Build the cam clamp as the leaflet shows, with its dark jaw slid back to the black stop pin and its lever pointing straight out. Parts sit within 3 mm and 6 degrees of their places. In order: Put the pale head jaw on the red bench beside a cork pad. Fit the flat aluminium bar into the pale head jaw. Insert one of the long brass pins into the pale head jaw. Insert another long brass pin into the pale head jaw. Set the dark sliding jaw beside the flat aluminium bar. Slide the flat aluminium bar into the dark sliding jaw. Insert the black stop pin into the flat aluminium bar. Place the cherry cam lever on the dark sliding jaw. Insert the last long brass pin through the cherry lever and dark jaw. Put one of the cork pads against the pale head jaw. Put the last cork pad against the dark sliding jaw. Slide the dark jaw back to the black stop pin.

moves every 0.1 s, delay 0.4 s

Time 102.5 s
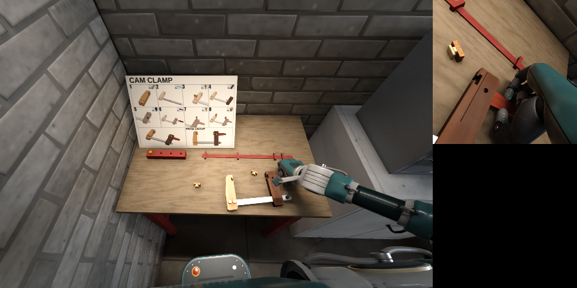C555 R567667326502600496491505599006t518531607i519561609m506544567r490541559l479538554e622582251 E495555

Rt500504498i501495498
Rt499500500i500499500
Rt500499500i500501500
Rt500498500i499502499
Rt500497500i500502500
Rt500497500i500503500
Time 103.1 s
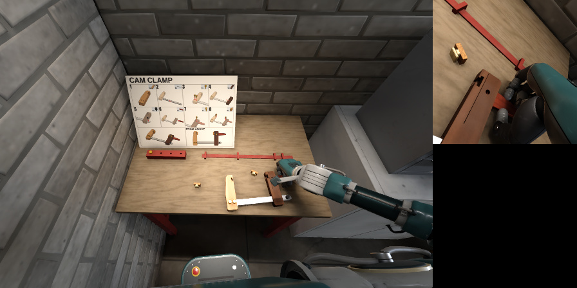C555 R566667326502600496491504599006t518531607i519561609m506544567r490541559l479538554e621583251 E495555

Rt499493500i499508500m500500503r500500502l500500502
Rt500496500i499506499m500500505r500500504l500500503
Ri499504499m500500506r500500504
Rr500500504
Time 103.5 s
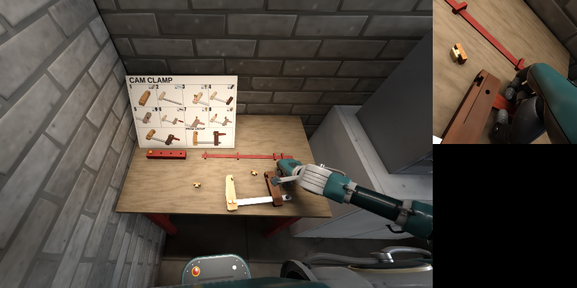C555 R566667326502600496491504599009t518529607i518563608m506544567r490541559l479538554e621583251 E495555

R499496499m500500503l500500501
R499491499l500500501
R497485499t499500500r499500502l500500501
R495481500l500501501
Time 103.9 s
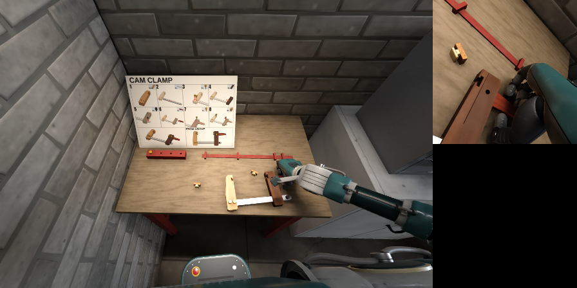C555 R566667326502600496491504599018t517524607i517570608m506543571r491541562l479538557e621583251 E495555

R487480502500499500500r500500501
R475482505500497500500l500501501
R461486507500496500500e490522514
R452491509500495500500
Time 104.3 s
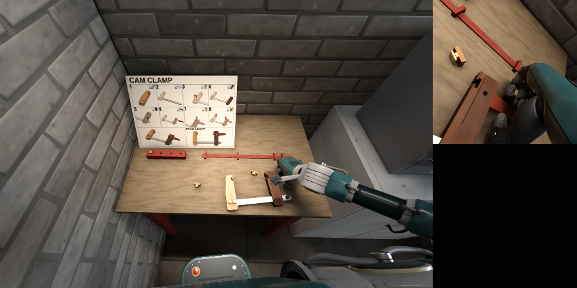C555 R565664326502600496491504599018t517524607i517570608m506543574r490540565l479538558e622581251 E495555

R446495510500493500500
R443498511500492500500
R442500511501492501500
R442500511501491501500
